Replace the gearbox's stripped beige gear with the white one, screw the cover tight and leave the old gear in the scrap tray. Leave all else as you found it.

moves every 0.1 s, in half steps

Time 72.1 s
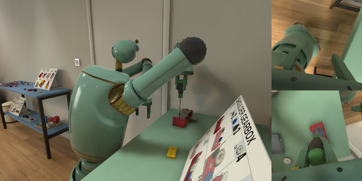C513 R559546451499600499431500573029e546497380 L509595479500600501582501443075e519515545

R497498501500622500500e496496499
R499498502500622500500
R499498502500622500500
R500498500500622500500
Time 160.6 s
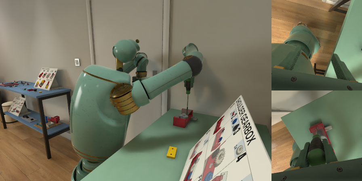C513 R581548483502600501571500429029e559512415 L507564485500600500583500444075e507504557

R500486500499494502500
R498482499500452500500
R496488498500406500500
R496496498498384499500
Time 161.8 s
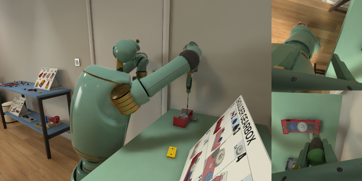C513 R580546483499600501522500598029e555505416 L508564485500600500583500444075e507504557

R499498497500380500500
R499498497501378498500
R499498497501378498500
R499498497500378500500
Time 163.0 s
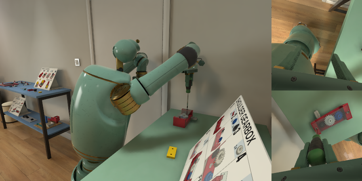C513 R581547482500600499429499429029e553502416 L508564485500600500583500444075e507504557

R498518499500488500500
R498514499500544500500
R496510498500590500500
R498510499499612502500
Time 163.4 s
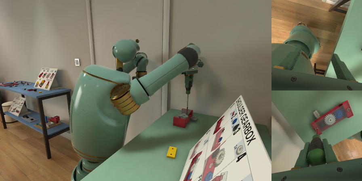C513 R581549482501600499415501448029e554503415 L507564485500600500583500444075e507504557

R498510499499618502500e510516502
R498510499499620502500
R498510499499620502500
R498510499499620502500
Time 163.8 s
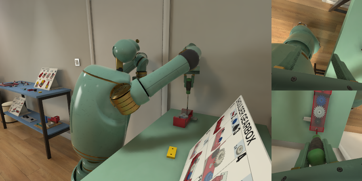C513 R580549482500600500405500531029e555505415 L507564485500600500583500444075e507504557

R498510499499618502500
R498510499499618502500
R500510500499618502500
R499510502497620501500
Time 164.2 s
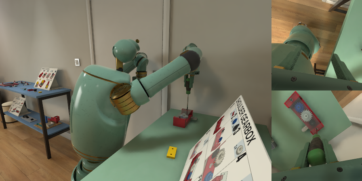C513 R580549482499600501461499592029e556506415 L507564485500600500583500444075e507504557

R499510502497620501500
R500510500499620502500
R501510498499620502500
R502510501499620502500
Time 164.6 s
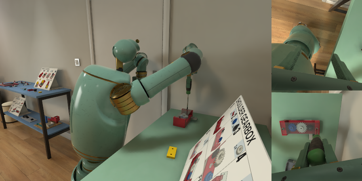C513 R580549483500600502544498590029e557508414 L507564485500600500583500444075e507504557

R500510500497618501500
R500510500497618501500
R503510499499618502500
R503510499499618502500
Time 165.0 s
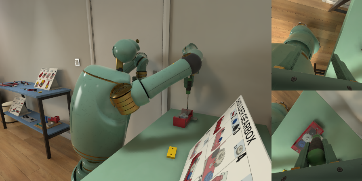C513 R580549483501600502597499526029e558510415 L507564485500600500583500444075e507504557

R501510498499620502500
R501512498499620502500
R501512498499612502500e509522504 Le500500500
R501512498499570502500
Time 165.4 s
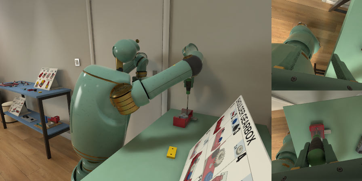C513 R581549483502600502584499445029e559512415 L507564485500600500583500444075e507504557

R501510498499528502500
hold
R500510500497502501500
hold
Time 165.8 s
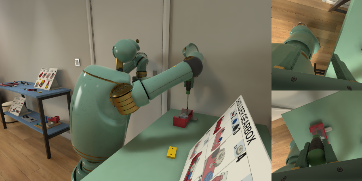C513 R581549483502600502577500436029e559513415 L507564485500600500583500444075e507504557

hold
R501494498
R501480498499494502500
R498478499498458499500
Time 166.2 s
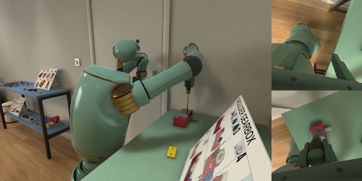C513 R581547483501600501578500437029e558511416 L508564485500600500583500444075e507504557

R496488500499418497500
R496496500500398500500
R498498499500394500500
R498498499500392500500
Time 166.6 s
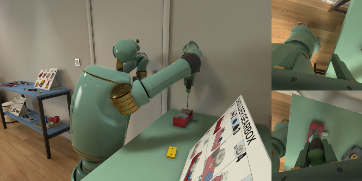C513 R581546483501600501600499500029e557509415 L508564485500600500583500444075e507504557

R496498498500394500500
R498498499500394500500
R498498499501394498500
R498498499501394498500
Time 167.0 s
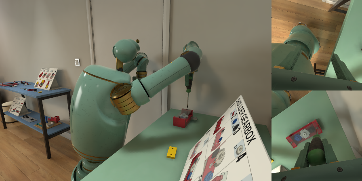C513 R580546483499600501571499570029e556507415 L508564485500600500583500444075e507504557

R498498499500394500500
R498498499498392499500
R498500499501394498500
R497500497500392500500
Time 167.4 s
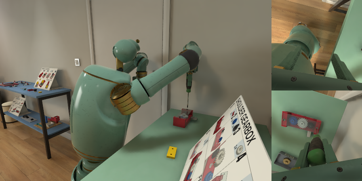C513 R580546483499600501500499600029e555505416 L508564485500600500583500444075e507504557

R499498497500392500500
R500498500500394500500
R498498499501400498500
R499498497501436498500
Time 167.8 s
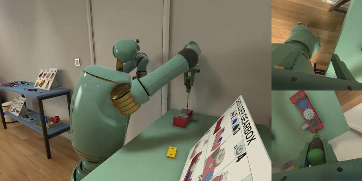C513 R580546483499600500431500572029e554504416 L508564485500600500583500444075e507504557

R499498497500476500500
hold
hold
R499506502500508500500
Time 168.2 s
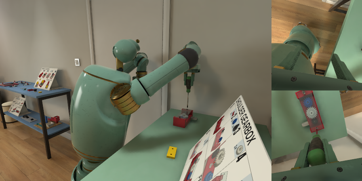C513 R580546482499600500423500564029e554504416 L508564485500600500583500444075e507504557

R499512502500512500500
R499522502500508500500
R500526500500510500500
R498518499500544500500
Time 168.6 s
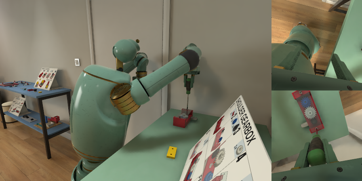C513 R580549483499600500429500570029e555505416 L507564485500600500583500444075e507504557

R497518501499582502500
R499518502498600504500
R501518503499604502500
R499520502501606503500
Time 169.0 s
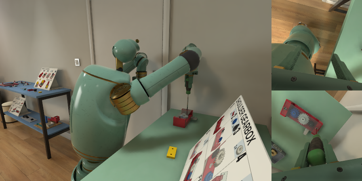C513 R580549483500600500487500599029e556506415 L507564485500600500583500444075e507504557

R501520503501606503500e513524494
R501520503501606503500e515528495
R501520503500602504500e512522498
R502520501501566503500
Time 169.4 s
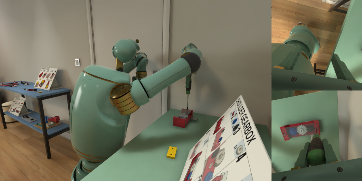C513 R580549483500600501557499582030e557508415 L507564485500600500583500444075e507504557

hold
hold
R504518502499506502500
hold
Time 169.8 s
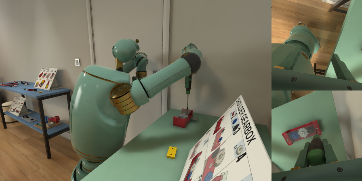C513 R580549483500600501565499576029e557509415 L507564485500600500583500444075e507504557

hold
R503502499501498503500
R503486499501494503500
R503470499
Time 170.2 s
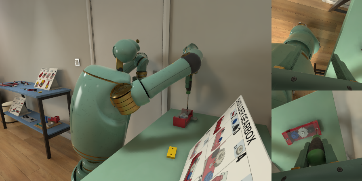C513 R581549483498600501564500577029e557508416 L508564485500600500583500444075e507504557

R496458498501490498500
R492472493501450498500
R490492483500406500500
R482500471500384500500
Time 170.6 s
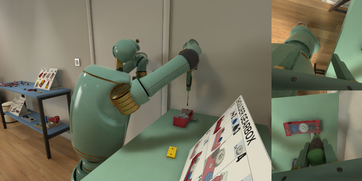C513 R579543482499600501532499595029e555504415 L507564485500600500583500444075e506504557

R473500459500380500500
R465498449500380500500
R462500444498380499500
R460500439500380500500
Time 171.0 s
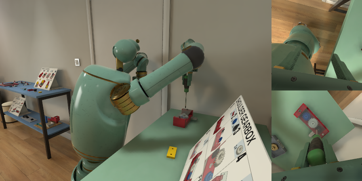C513 R573543472499600500447500585029e555502403 L508564485500600500583500444075e506504557

R459500436499380502500
R458500438499380502500
R461500441498382499500
R465502447500380500500
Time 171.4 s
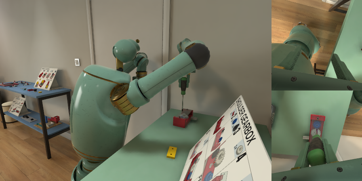C513 R565544459500600499401500513029e553501388 L508564485500600500583500444075e506504557

R470502456499380502500
R479502468497380501500
R487500480498388499500
R493500491500430500500
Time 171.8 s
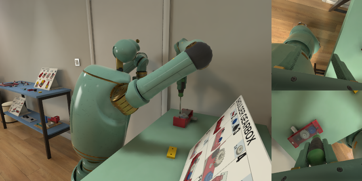C513 R560545451501600498425500433029e551500381 L508564485500600500583500444075e507504557

R497500497500474500500
hold
R499498502500500500500
R499498502500506500500
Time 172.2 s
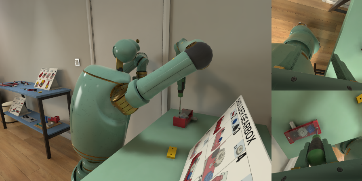C513 R560545451501600499434500425029e551501380 L508564485500600500583500444075e507504557

R498502499500538500500
R498506499500574500500
R498508499500590500500
R498510499500586500500
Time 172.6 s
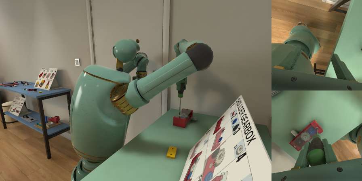C513 R560546451501600498408500461029e552502381 L508564485500600500583500444075e507504557

R499514497500556500500
R498516499500528500500
R498512499500550500500
R497508501500588500500
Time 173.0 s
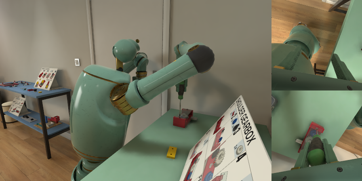C513 R560548451500600498400500498029e553503380 L507564485500600500583500444075e507504557

R499508502502610501500
R499508502501614503500
R499508502502616501500
R497508501502616501500
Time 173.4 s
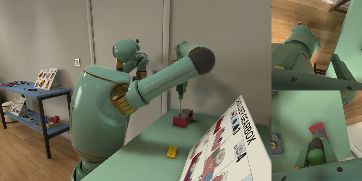C513 R559548451499600499430500572029e554505380 L507564485500600500583500444075e507504557

R497508501502616501500
R499508502501614503500
R499508502501614503500
R499508502501614503500
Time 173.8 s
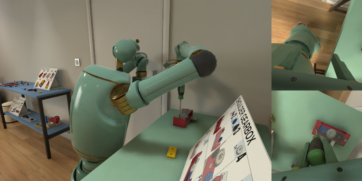C513 R559548451499600500508500600029e555507380 L507564485500600500583500444075e507504557

R499508502502616501500
R501508503502616501500
R501508503501616503500e503508497
R502508501501616503500e505512498
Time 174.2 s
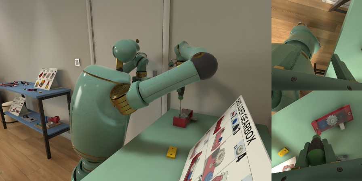C513 R559548452500600501580499560029e556509380 L507564485500600500583500444075e507504557

R502508501502614501500e506514496
R502508501502614501500e507514503
R502508501501616503500
R502508501502608501500
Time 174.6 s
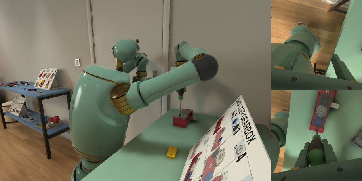C513 R560548452501600501598499480029e557511380 L507564485500600500583500444075e507504557

R500508500502568501500
R500508500502526501500
hold
hold
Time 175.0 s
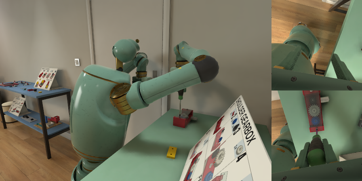C513 R560548452502600501587499451029e558512381 L507564485500600500583500444075e507504557

R500494500
R499484502500490500500
R497482501500450500500
R496488500500406500500
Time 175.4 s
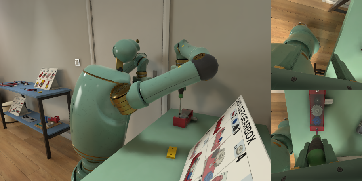C513 R560546452501600502597499474029e557510381 L507564485500600500583500444075e507504557

R498494499500382500500
R498498499501378498500
R498500499500380500500
R498498499500380500500
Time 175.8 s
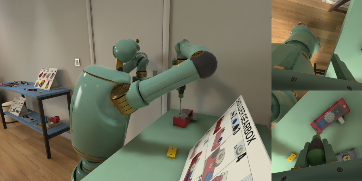C513 R560546452499600502581500558029e556508380 L507564485500600500583500444075e507504557

R498498499500378500500
R498498499501378498500
R497498497501378498500
R497498497501378498500
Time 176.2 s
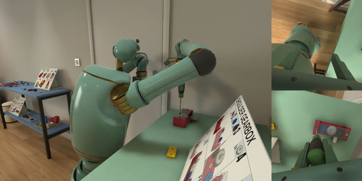C513 R559545451498600501505499600029e554506380 L508564485500600500583500444075e507504557

R499498497500378500500
R501500498500378500500
R500498500500378500500
R498498499501380498500
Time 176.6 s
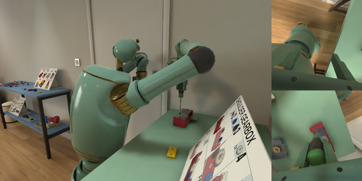C513 R560546451498600499425500566029e553504381 L508564485500600500583500444075e507504557

R500498500501378498500
R501500498500378500500
R501498498500378500500
R500498500500378500500
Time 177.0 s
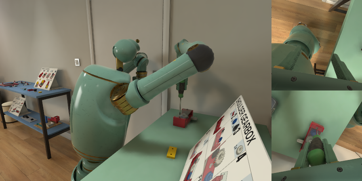C513 R560546451500600498401500483029e552503381 L508564485500600500583500444075e507504557

R500498500500378500500
R500500500500380500500
R500502500500392500500
R500504500500410500500
